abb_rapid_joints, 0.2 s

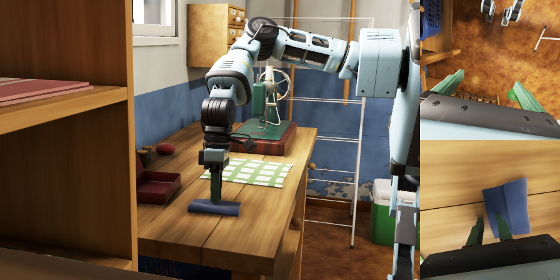R joints 10 108 -18 92 113 -45 77, 407 -615 17, 15 3 -99, 98 12 15, 28. L joints 137 11 -85 96 108 -96 87, 432 -14 259, 0 0 -100, 0 100 0, 110. Torso joints 373. Camera 1416 -332 405, -93 -28 -23, -29 96 1
T_ROB_R: MoveAbsJ [10.0,107.5,-18.0,91.7,112.7,-44.6,76.5], vmax, fine, tool0;
T_ROB_R: g_MoveTo 27.9;
T_ROB_L: MoveAbsJ [136.6,11.3,-84.7,96.4,107.8,-96.5,87.0], vmax, fine, tool0;
T_ROB_L: g_MoveTo 110.0;
Set_torso [372.8];

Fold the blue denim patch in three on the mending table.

T_ROB_R: MoveAbsJ [8.8,107.1,-16.5,91.2,112.2,-44.9,76.7], vmax, fine, tool0;
T_ROB_R: g_MoveTo 12.9;
T_ROB_L: MoveAbsJ [136.7,11.2,-84.7,96.2,107.8,-96.5,86.9], vmax, fine, tool0;
